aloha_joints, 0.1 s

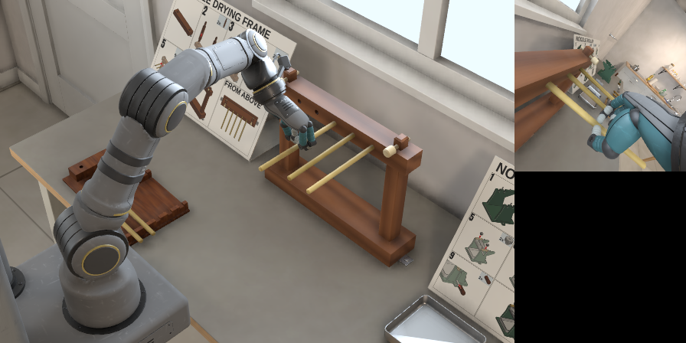R joints 15 27 34 89 124 -87 -55, 509 -40 255, 8 -10 -99, -5 -99 10, 1, tips 15 28 90, 16 45 92, 6 38 54. Torso joints 551. Base. Camera -356 -891 1280, 49 56 -67, 74 -67 -2
[0.270, 0.472, 0.601, 1.558, 2.160, -1.510, -0.957, 0.01, 0.015, 0.028, 0.090, 0.016, 0.045, 0.092, 0.006, 0.038, 0.054, 0.551, 0.000, 0.000, 0.000]

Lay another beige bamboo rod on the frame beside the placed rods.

[0.257, 0.505, 0.595, 1.512, 2.146, -1.521, -0.967, 0.00, 0.016, 0.031, 0.089, 0.017, 0.041, 0.090, 0.006, 0.038, 0.054, 0.551, 0.000, 0.000, 0.000]
